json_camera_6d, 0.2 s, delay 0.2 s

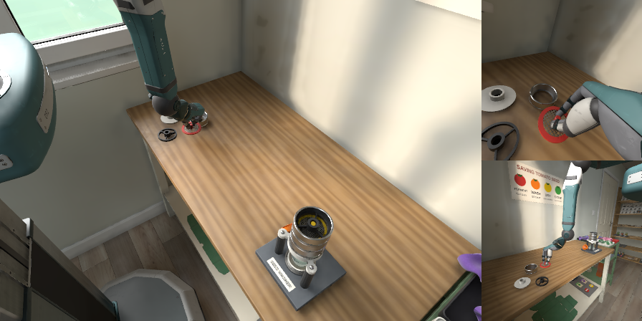R -179 -130 1023, -22 48 85, 74 -49 46, 1, tips 15 36 125, 16 58 125, 7 45 65. Camera 718, 0 -69 -72
{"arm": {"position": [-0.179, -0.130, 1.023], "rotation": [-0.636, -0.732, 0.245, 0.740, -0.487, 0.464], "gripper": 0.001, "thumb": [0.015, 0.036, 0.125], "index": [0.016, 0.058, 0.125], "middle": [0.007, 0.045, 0.065]}}

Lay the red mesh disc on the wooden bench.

{"arm": {"position": [-0.180, -0.096, 1.038], "rotation": [-0.628, -0.735, 0.255, 0.746, -0.475, 0.467], "gripper": 0.000, "thumb": [0.015, 0.043, 0.123], "index": [0.017, 0.051, 0.123], "middle": [0.007, 0.045, 0.065]}}
